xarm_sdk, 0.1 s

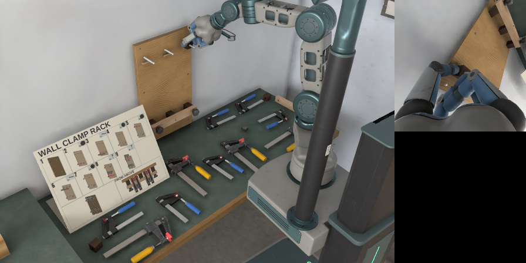R 685 50 426, 70 22 -68, -23 97 9, 25, tips 0 -17 157, -23 0 96, 0 27 160, 16 0 124. Base. Camera -533 855 1119, 65 -45 -61, -57 -82 0
arm.set_servo_cartesian([685.4, 50.1, 425.6, 172.8, 47.0, -172.2])
arm.set_gripper_position(132)
arm.move_thumb(0.0, -16.9, 157.4)
arm.move_index(-23.0, 0.0, 95.6)
arm.move_middle(0.0, 27.0, 160.5)
arm.move_ring(15.8, 0.0, 124.4)
base.move(0.0, 0.0, 0.0)

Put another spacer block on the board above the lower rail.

arm.set_servo_cartesian([687.6, 49.8, 425.5, 172.8, 47.1, -172.2])
arm.set_gripper_position(53)
arm.move_thumb(0.0, -15.1, 156.7)
arm.move_index(-23.2, 0.0, 98.4)
arm.move_middle(0.0, 23.6, 159.4)
arm.move_ring(19.6, 0.0, 119.4)
